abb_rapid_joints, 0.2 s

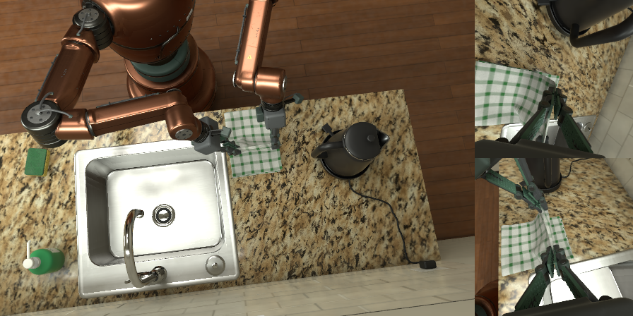R joints 105 86 -86 119 92 -55 11, 679 -255 1029, 48 27 -84, 70 -69 18, 2. L joints 123 22 -96 64 110 -60 112, 768 -156 1030, 35 -26 -90, 64 -64 43, 2. Torso joints 286. Camera 852 -467 2238, -12 16 -98, 79 62 0
T_ROB_R: MoveAbsJ [105.5,86.0,-85.5,119.0,92.4,-55.4,11.1], vmax, fine, tool0;
T_ROB_R: g_MoveTo 2.0;
T_ROB_L: MoveAbsJ [122.7,21.6,-95.6,63.7,109.7,-60.1,112.0], vmax, fine, tool0;
T_ROB_L: g_MoveTo 2.2;
Set_torso [285.6];

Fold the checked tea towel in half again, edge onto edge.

T_ROB_R: MoveAbsJ [100.2,86.5,-87.2,117.7,88.9,-48.5,9.4], vmax, fine, tool0;
T_ROB_R: g_MoveTo 0.3;
T_ROB_L: MoveAbsJ [120.8,16.4,-99.0,60.4,105.1,-57.1,115.4], vmax, fine, tool0;
T_ROB_L: g_MoveTo 0.2;
